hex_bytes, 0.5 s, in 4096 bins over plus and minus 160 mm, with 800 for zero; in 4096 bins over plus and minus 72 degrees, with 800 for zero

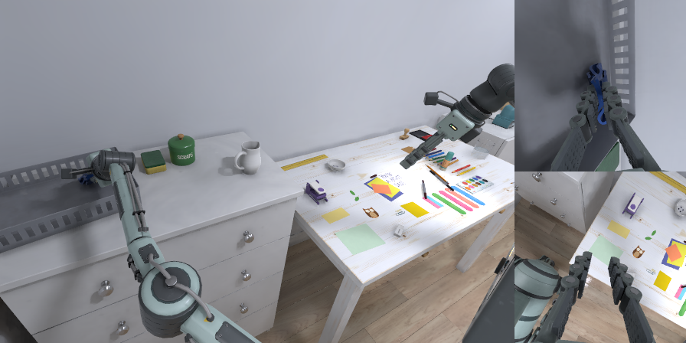R 423 355 611, -30 91 28, 68 0 73, 28. L -438 486 650, -61 57 55, -43 -82 37, 7. Camera 542, 4 57 82, 100 -6 0

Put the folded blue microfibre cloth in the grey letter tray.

800801800800800800C167FB6C27CD8B47FF803FFF
